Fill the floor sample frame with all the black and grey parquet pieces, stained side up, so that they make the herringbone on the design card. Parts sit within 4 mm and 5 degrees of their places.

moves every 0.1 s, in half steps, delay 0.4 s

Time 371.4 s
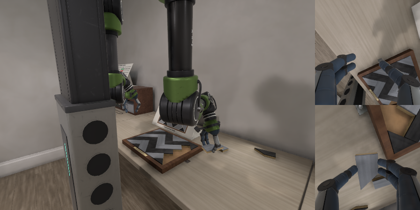C513 R565595424506598516470486594043t500470645i512530646m488530647e517527355 L452569509497600499600503508052t500535645i512466646m488466646e447526424

R482500503510528501500
R478500505512538501500
R478500507514540503500
R478500507514542503500
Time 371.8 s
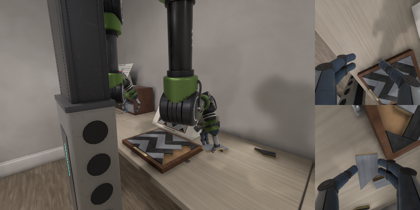C513 R565595424506598517473486595043t500470645i512530646m488530647e517527355 L452569509497600499600503508052t500535645i512466646m488466646e447526424

R478500505514542505500
R478500505514542505500
R478500507512540507500
R478500507512540507500
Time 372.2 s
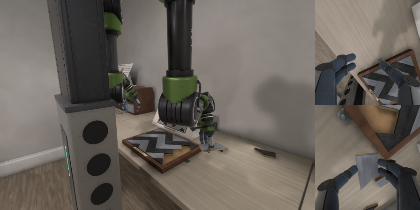C513 R562595425509597522491479597043t500470645i512530646m488530647e516527354 L452569509497600499600503508052t500535645i512466646m488466646e447526424

R478498507511540509500
R478500507509540510500
R479498509507540510500
R479498509505540512500
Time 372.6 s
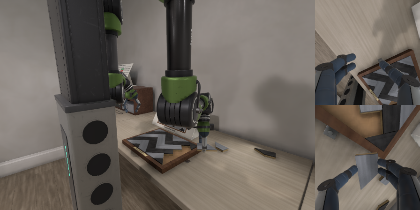C513 R558595427513595527520470593043t500470645i512530646m488530647e515528352 L452569509497600499600503508052t500535645i512466646m488466646e447526424

R479498509503540514500
R481498509501540514500
R479498509501540514500
R481498509501542514500
